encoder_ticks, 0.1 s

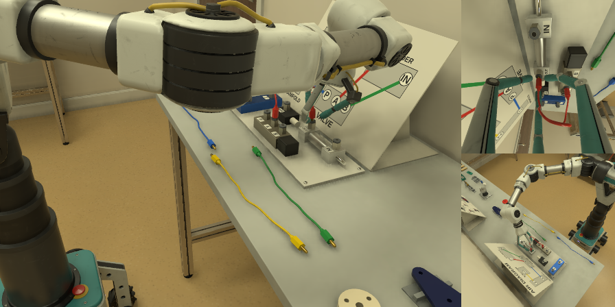R joints 92 51 -94 71 -64 66 48, 684 -196 79, 14 49 -86, -84 53 16, 33, tips 0 -21 199, 19 11 200, -21 13 199. Torso joints 280. Base. Camera 162 -897 494, 35 78 -52, 91 -41 0
3095,2631,976,2861,1324,2796,2589,33,0,-21,199,19,11,200,-21,13,199,280,0,0,2048

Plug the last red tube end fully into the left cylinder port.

3123,2606,956,2855,1284,2820,2446,31,0,-22,199,19,11,200,-19,11,199,281,0,0,2048
